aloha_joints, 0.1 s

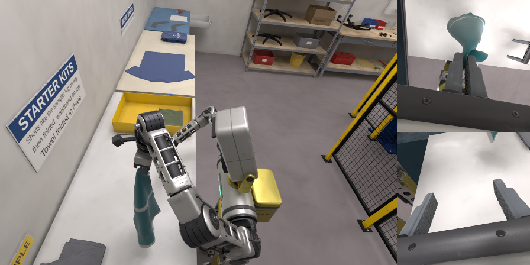R joints 59 80 -95 102 162 -55 -123, 340 -231 965, 4 93 -36, 100 -1 9, 80. L joints 143 12 -97 63 129 -111 51, 402 50 1407, 15 -1 -99, -9 -100 -1, 6. Torso joints 487. Base. Camera 295 496 2010, -9 -72 -68, -99 3 11
[2.497, 0.204, -1.691, 1.105, 2.253, -1.931, 0.889, 0.05, 1.034, 1.400, -1.665, 1.778, 2.830, -0.960, -2.143, 0.73, 0.487, 0.000, 0.000, 0.000]

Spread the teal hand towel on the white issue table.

[2.498, 0.204, -1.691, 1.104, 2.253, -1.931, 0.890, 0.07, 1.034, 1.400, -1.665, 1.779, 2.830, -0.960, -2.143, 0.73, 0.487, 0.000, 0.000, 0.001]
